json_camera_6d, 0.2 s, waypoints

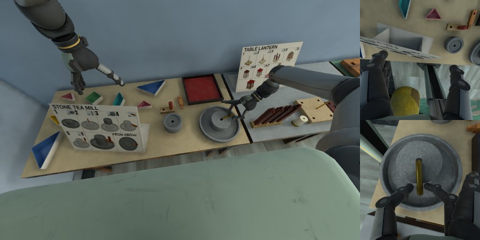R 320 -34 769, -60 58 55, -39 -81 43, 21, tips 0 -23 144, 23 97 134, 0 16 144, -23 98 133. L -303 -135 479, 0 48 88, 99 -12 7, 126, tips 0 76 145, 23 -74 147, 0 -74 147, -23 -74 147. Base. Camera 1548, 0 -48 -88
{"right": {"position": [0.320, -0.034, 0.769], "rotation": [-0.702, -0.040, -0.711, -0.392, -0.812, 0.433], "gripper": 0.021, "thumb": [0.000, -0.023, 0.144], "index": [0.023, 0.097, 0.134], "middle": [0.000, 0.016, 0.144], "ring": [-0.023, 0.098, 0.133]}, "left": {"position": [-0.303, -0.135, 0.479], "rotation": [-0.142, -0.869, 0.473, 0.990, -0.125, 0.068], "gripper": 0.126, "thumb": [0.000, 0.076, 0.145], "index": [0.023, -0.074, 0.147], "middle": [0.000, -0.074, 0.147], "ring": [-0.023, -0.074, 0.147]}, "base": [0.000, 0.000, 0.000]}

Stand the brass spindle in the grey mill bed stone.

{"right": {"position": [0.320, -0.034, 0.769], "rotation": [-0.702, -0.040, -0.711, -0.392, -0.812, 0.433], "gripper": 0.027, "thumb": [0.000, -0.024, 0.145], "index": [0.023, 0.102, 0.129], "middle": [0.000, 0.019, 0.146], "ring": [-0.023, 0.102, 0.128]}, "left": {"position": [-0.303, -0.135, 0.479], "rotation": [-0.142, -0.869, 0.473, 0.990, -0.125, 0.067], "gripper": 0.126, "thumb": [0.000, 0.076, 0.145], "index": [0.023, -0.074, 0.147], "middle": [0.000, -0.074, 0.147], "ring": [-0.023, -0.074, 0.147]}, "base": [0.000, 0.000, 0.000]}
